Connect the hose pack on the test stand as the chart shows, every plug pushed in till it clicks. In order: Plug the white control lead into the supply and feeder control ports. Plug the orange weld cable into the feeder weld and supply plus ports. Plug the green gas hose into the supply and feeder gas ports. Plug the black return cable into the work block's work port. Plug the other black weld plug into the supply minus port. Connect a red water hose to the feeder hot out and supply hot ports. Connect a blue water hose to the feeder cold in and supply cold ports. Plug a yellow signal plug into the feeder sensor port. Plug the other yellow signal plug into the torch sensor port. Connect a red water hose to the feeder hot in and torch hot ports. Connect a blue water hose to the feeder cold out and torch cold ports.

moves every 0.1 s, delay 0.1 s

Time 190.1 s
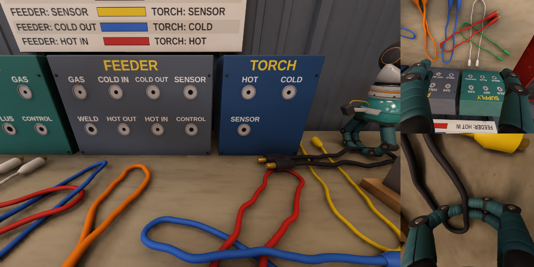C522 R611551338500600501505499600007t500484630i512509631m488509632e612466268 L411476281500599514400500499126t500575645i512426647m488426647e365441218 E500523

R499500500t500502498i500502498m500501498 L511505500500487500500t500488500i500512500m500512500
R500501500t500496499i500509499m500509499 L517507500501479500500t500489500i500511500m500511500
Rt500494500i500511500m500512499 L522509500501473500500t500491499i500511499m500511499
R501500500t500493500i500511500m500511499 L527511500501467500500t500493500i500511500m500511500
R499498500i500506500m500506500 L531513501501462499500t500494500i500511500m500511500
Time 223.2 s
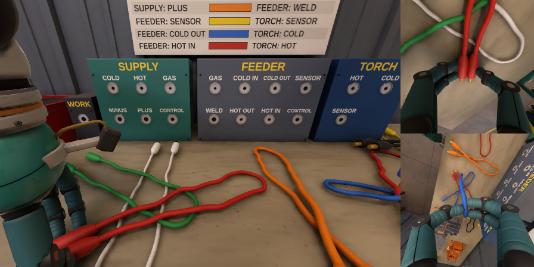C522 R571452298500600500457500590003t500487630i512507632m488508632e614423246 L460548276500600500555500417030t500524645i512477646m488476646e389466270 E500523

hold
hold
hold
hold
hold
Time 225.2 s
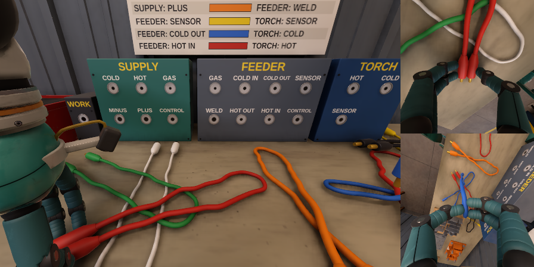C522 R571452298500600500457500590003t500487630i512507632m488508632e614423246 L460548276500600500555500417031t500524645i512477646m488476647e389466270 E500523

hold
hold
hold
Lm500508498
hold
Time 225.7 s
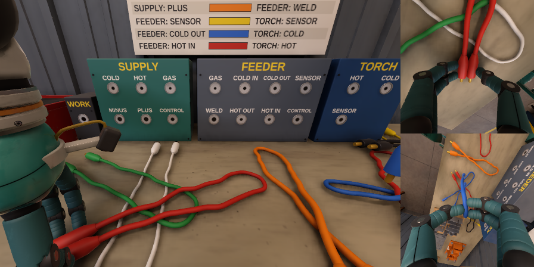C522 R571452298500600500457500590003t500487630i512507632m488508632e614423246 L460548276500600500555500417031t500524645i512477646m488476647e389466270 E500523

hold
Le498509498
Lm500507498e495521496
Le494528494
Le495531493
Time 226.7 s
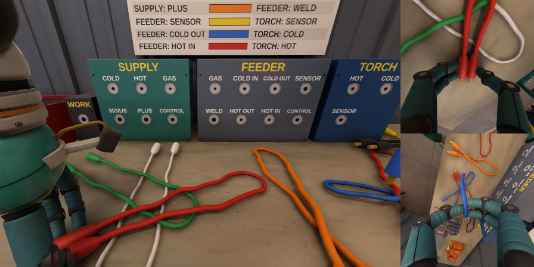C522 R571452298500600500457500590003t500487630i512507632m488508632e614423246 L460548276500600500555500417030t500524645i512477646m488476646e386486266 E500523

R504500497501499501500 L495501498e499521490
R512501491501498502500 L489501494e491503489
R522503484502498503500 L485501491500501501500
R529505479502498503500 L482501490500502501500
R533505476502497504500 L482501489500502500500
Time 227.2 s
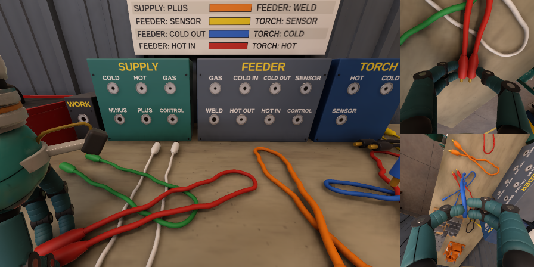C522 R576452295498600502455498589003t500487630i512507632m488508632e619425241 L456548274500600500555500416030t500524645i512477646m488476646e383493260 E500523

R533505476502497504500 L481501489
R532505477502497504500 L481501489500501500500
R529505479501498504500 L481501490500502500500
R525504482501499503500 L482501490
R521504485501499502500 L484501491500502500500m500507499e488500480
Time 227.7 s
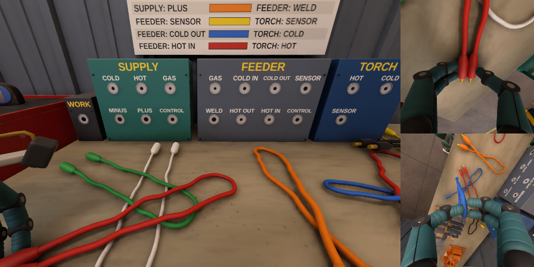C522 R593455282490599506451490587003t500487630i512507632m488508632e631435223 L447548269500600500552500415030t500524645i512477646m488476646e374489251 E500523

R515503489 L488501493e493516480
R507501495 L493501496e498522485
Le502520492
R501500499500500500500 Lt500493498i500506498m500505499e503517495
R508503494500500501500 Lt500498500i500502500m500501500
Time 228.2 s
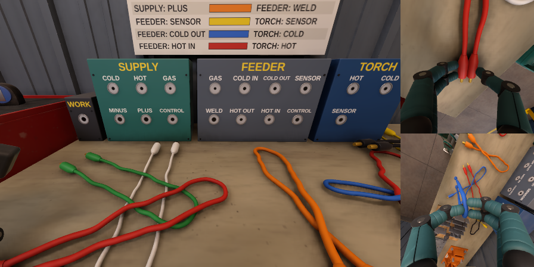C522 R600457277488599507451488586003t500487630i512507632m488508632e633438217 L442548266501600500551500414030t500524645i512477646m488476646e370494243 E500523

R514507491501500502500 Lt500501500i500499500m500499500
R511515494 Lt500502500i500497500m500497500
R505521501 Lt500503500i500496500m500496500
R498525508 Lt500505500i500495500m500495500
R493526513 L500498500t500510499i500492500m500492500e502507499
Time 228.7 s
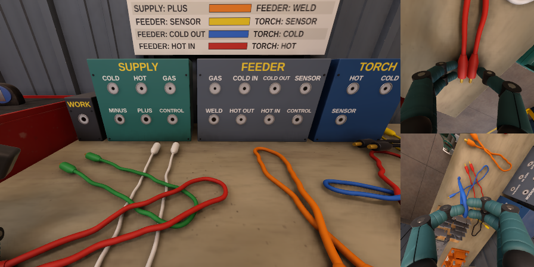C522 R604463275486599508451487586003t500487630i512507632m488508632e635442211 L442548266500600500551500414036t500527646i512474646m488473647e371497242 E500523

R489525518500500499500 L501490500t500508500i500494500m500494500e512533495
R487524522 L501481501500501501500t500505500e525555495
R486524524500500498500 L501474504499505502500t500501500e520527510
R487525524 L504470509499511503500t500495500i500504501m500505500e507483528
R486527525500501498500 L508470518498521504500t500490500m500505500e504458540
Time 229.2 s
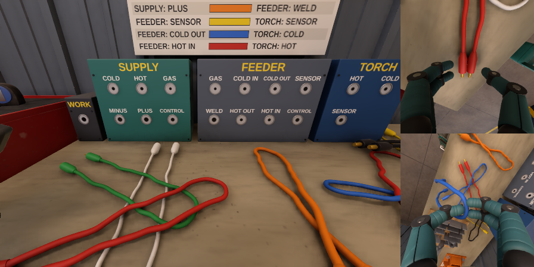C522 R598476285488599507451488586003t500487629i512507632m488508632e634441217 L442541267500600500548500412051t500535646i512467646m488467647e378510242 E500523

R486528526500501498500 L511473524498529506500t500495500m500505500e508452542
R485530526500500498500 L512474527498532506500t500495500i500505500m500505500e512451540
R485531526500500498500e490496528 L512475526499532506500t500497500i500506500m500505500e514452534
R484533527499500497500 L512477524500530506500i500502500m500501500e514455527
R484531528500500497500 L510478521501527505500t500493498i500504498m500504499e513457519
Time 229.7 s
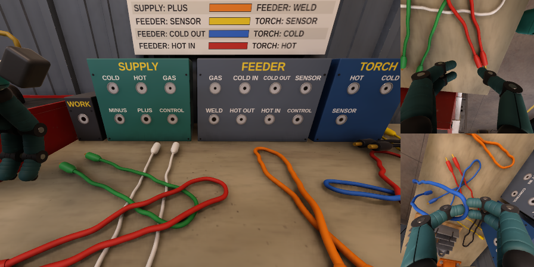C522 R591492299492600506451491587002t500487629i512506632m488508632e630439231 L447526279489599500499500400037t500527646i512473647m488473647e382485263 E500523

R484534527500500498500 L508483516501521504500t500497499i500502499m500502499e510466512
R484534526500500498500 L505489511500515503500t500495499i500505499m500505499e507477507
R484533527 L503494506500508501500t500502501i500500501m500500501e503488503
R485534527501500499500 Lt500503501
R485534526
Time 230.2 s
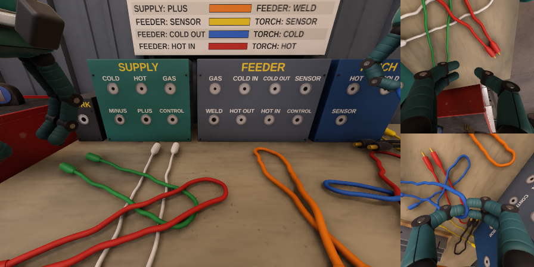C522 R582510314497600505450494587002t500487629i512507632m488508632e622440249 L451519287484598506465500406027t500522645i512478646m488477646e387470269 E500523

R485533525
R485534525
R485535525
R486533524
R488531521502500501500
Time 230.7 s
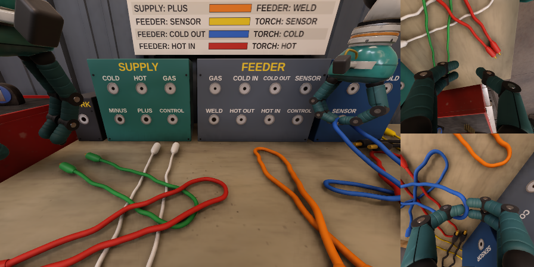C522 R574529328497600505450494587002t500488629i512506631m488508632e613448264 L451518287484599506465500406032t500525645i512477647m488476647e387470269 E500523

R490529517
R492528514502500500500
R492526513502500501500e488513511
R493524511502500501500
R494521510
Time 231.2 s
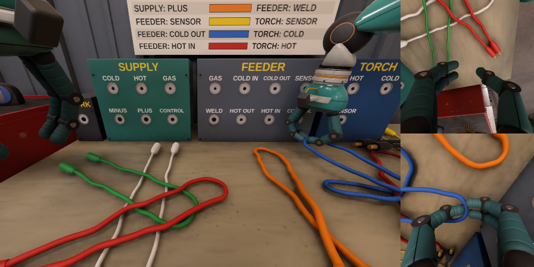C522 R569544337496600507451492586002t500488629i512506631m488508632e605458273 L451518287484599506465500406032t500525645i512477647m488476647e387470269 E500523

R495518508501500501500
R497510505
R499503501501500500500
hold
hold
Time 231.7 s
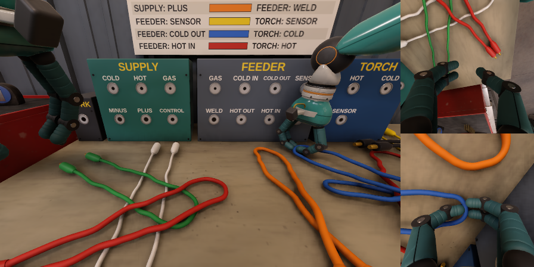C522 R567552341495599509451490586002t500488629i512506631m488508632e602463276 L451518287484599506465500406032t500525645i512477647m488476647e387470269 E500523

hold
Rt500507497i500494497 L503503509500507500500e502496502
Rt500502498i500500498m500499497 L507505520500515500500e506490505
Rt500495499i500509499m500507498 L511507533500523500500e510486508
R501499501t500491501i500515500m500512499 L514508544500531500500e514493511
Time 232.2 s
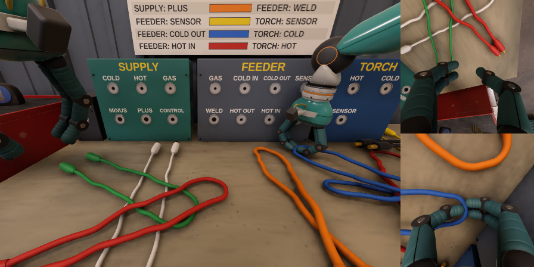C522 R567552341495599509451490586002t500488629i512506631m488508632e602463276 L452520291485599507455500411032t500525645i512477647m488476647e388468270 E500523

R500500501t500490501i500515500m500512499 L517511554500538500500e518503513
R499499500t500498501i500505501m500504500 L519513559500543500500
R497491499502501496500t500495500i500506500m500506500 L519514562501544500500
R496483497504501493500t500497500 L519516560501542500500
R494473492506498490500m500504500 L517518553501534500500
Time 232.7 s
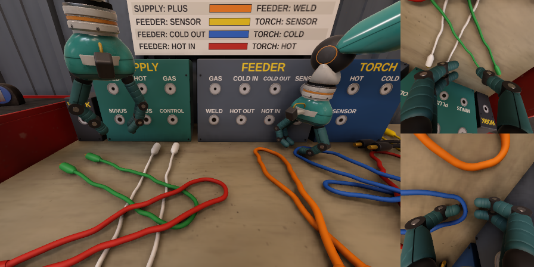C522 R567550341497599510451490586023t500479630i512519631m488519631e601462276 L462526320493599515408500460032t500525645i512477647m488476647e399469277 E500523

R494467485505494490500 L514520544501525500500
R494462474503486493500e510468486 L510520531501514500500
R496460464499478496500 L506516519501506500500
R497458458497473497500 L503509508
R497457457497472497500 L502503502501501499500
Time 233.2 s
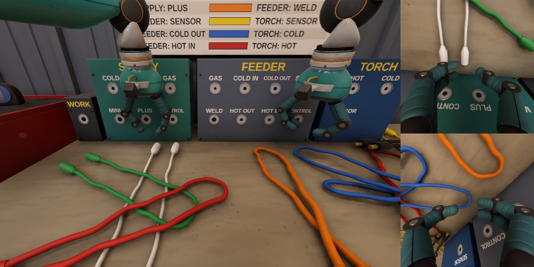C522 R564532330508598518434492574030t500476630i512523631m488523631e606446269 L468536340499599516400499499032t500525645i512477647m488476647e411475283 E500523

R496458457497472497500
R496460459497473497500
R497465464498476498500e514484474
R498471470498480498500
R498478478498485498500
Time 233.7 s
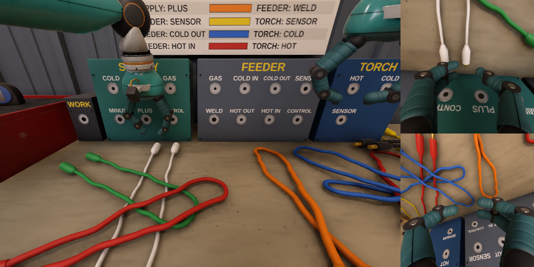C522 R562511308504598519406498534030t500476630i512523631m488523631e617436254 L469536341500599517400500500032t500525645i512477647m488476647e411476283 E500523

R498485485498490499500
R499493492499495499500
hold
hold
hold
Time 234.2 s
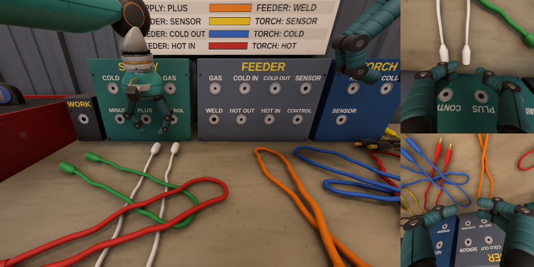C522 R561504301504598518402501518030t500476630i512523631m488523631e619433249 L469536341500598517400500500032t500525645i512477647m488476647e411476283 E500523

R500500500t500498502i500502502m500502502
Rt500488511i500512511m500512511
Rt500470517i500531517m500531517
Rt500460514i500539514m500539514
Rt500464506i500534506m500534506
Rt500477500
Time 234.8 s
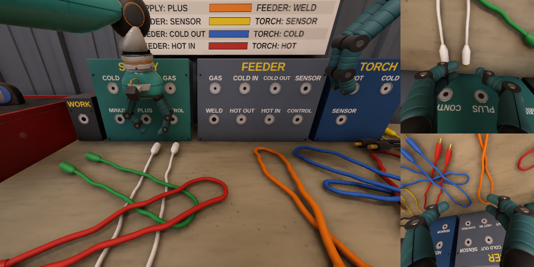C522 R561504301504598518402501518083t500450646i512551647m488550647e619433249 L469536341500598517400500500032t500525645i512477647m488476647e411476283 E500523

Rt500488498i500512498m500513498
Ri500507499m500507499
hold
L500505498500500499500
Rt500499500 L502513494500499497500
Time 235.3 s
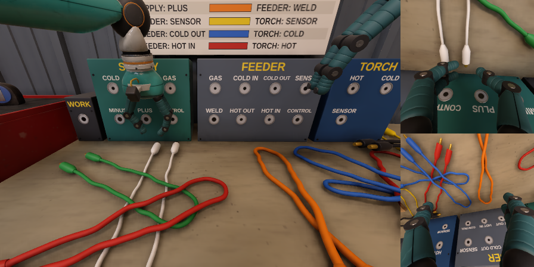C522 R561504301504598518402500518126t500426646i512574647m488574647e619433249 L469536341500598517400500500032t500525645i512477647m488476647e411476283 E500523

L502520492500499496500
L502524494500499496500
L502525497500499497500
L502522500e501508499
L500514502
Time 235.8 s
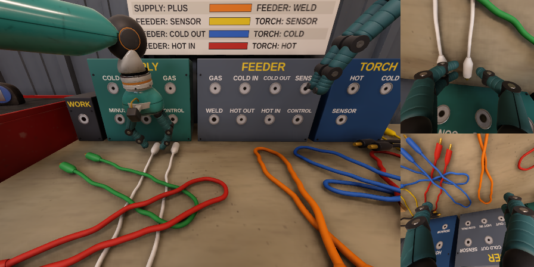C522 R561504301504598518402500518126t500425646i512574647m488574647e619433249 L470547338506598517400506498032t500525645i512477647m488476647e408482281 E500523

L500506502
Lt500496501i500505500m500506500
Lt500497501
Lt500496501
Lt500496500i500505500m500506500
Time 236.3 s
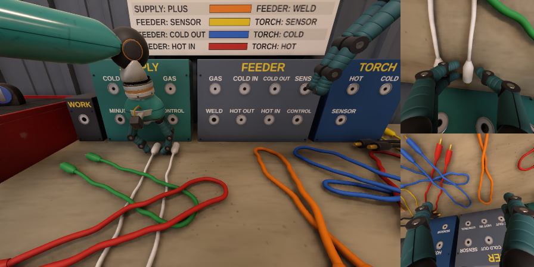C522 R561504301504598518402500518126t500425646i512574647m488574647e619434249 L470549339505598517400506498027t500523645i512479647m488479647e409483282 E500523

Lt500495500i500505500m500506500
Li500505500m500506500
Lt500495500i500505500m500506500
Lt500495500i500505500m500506500
Lt500500499i500505500m500501499
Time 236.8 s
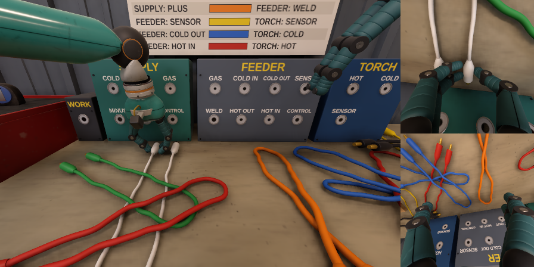C522 R561504301504598518402501518126t500425646i512574647m488574647e619434249 L470549339506598517400506498018t500521646i512484647m488486647e409483282 E500523

Lt500501500i500506500
Lt500493498i500505498m500507497
Lt500479492i500513495m500517494
Lt500467484i500521490m500525489
Lt500465481i500524488m500526487
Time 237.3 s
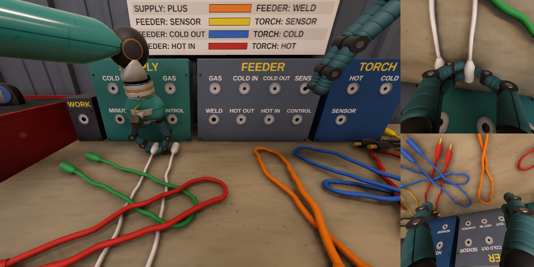C522 R561504301504598518402500518126t500425646i512574647m488574647e619434249 L470549339506598517400506498014t500520645i512488646m488489646e409483282 E500523

Lm500526486
Lt500468482
Lm500527486
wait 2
R492503505t500508500i500491500m500492500 L499497498
R483506509500499501500t500512500i500488500m500488500 L499487496
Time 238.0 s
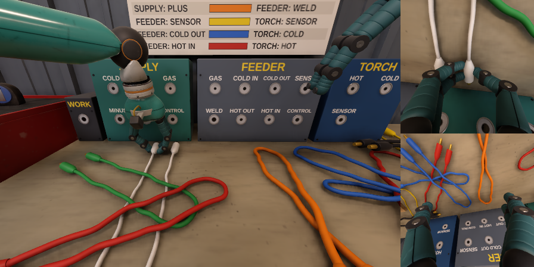C522 R561504301504598518402500518126t500425646i512574647m488574647e619433249 L470549339506598518400507498012t500518645i512488646m488490646e409483282 E500523

R473509514500498500500t500511500i500489500 L496476495500498500500t500470484i500522489m500525487
R465512517500498500500t500509499i500490499m500490499 L491470493500496500500t500475489i500517492m500521490
R456516522500497500500t500507500i500489500m500490500e462500537 L479474493500490501500t500477490i500516493m500520491
R450518525500497500500t500506500i500489500m500489500e455504539 L468481494500484502500
R446519527500497500500t500506500i500488500m500488500e452508537 L461487493500481503500t500476489
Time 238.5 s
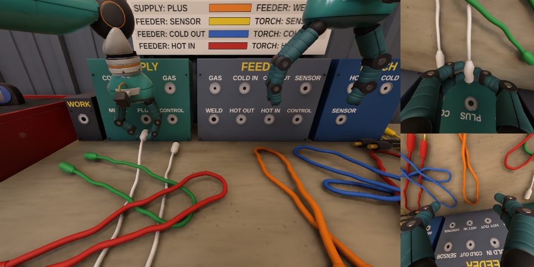C522 R543510311503598517401500514098t500441646i512555647m488556647e606433263 L464537336503598518401505487013t500519645i512488646m488490646e403477280 E500523

R446518527500497501500t500507500i500489500m500489500e450511533 L459489492500480503500t500475488i500518492m500521490
R447520526500496501500t500507500i500489500m500489500e450514529 L461492490499480503500t500472486i500520490m500524488
R447520526501496501500t500508500i500488500m500488500 L465493490499482502500t500469483i500523488m500526486
R447519527501497500500t500508500i500488500m500488500 L472494492499485502500t500468482i500524488m500527485
R447519527501497500500t500509500i500488500m500488500 L480496494499489502500
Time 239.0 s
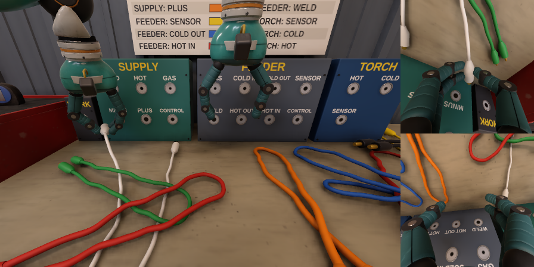C522 R514520325501599517400500508071t500451646i512539647m488539647e579440281 L443532331492598517411501454012t500518645i512488646m488490646e392472273 E500523

R447520526500496501500t500509500i500488500m500488500e444525512 L490498496
R450521525500497501500t500509500i500495500m500493500e444526507
R458523521501498500500t500511500i500494500m500494500 L500501500500500500500
R467524517501498500500t500512500m500496500
R477519512t500512500
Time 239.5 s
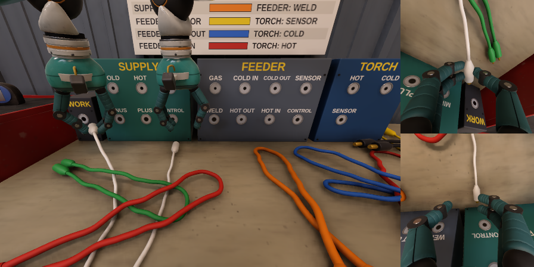C522 R488531338501599516400500503044t500465646i512527647m488527647e549455287 L439531330489598516415499448012t500518645i512488646m488490646e389471271 E500523

R486515508t500508498i500492498m500492498
R494508504t500503500i500499500m500499500 L500500500
R498503502t500502500
hold
Rt500501500
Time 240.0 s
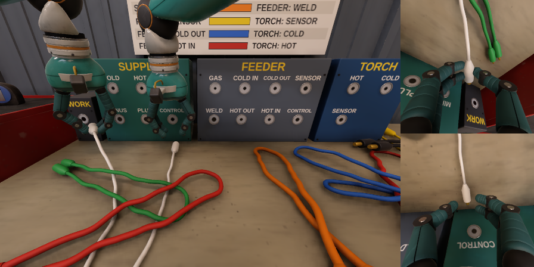C522 R483536341500599517400500503031t500474646i512523647m488523647e539462286 L439531330489598516415500448012t500518645i512488646m488490646e389471271 E500523

hold
hold
R502509499500498503500
R504517498501495506500
R505522499500495505500
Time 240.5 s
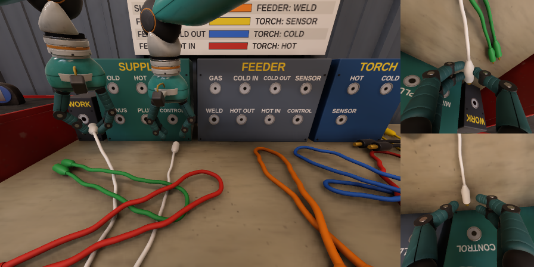C522 R483539341497598517400497501031t500475646i512524647m488524647e541463286 L439531330490598516415500448012t500518645i512488646m488490646e389471271 E500523

R503522501500497503500
R500522502500498502500
R500517502e497509499
R500509501
R500506500
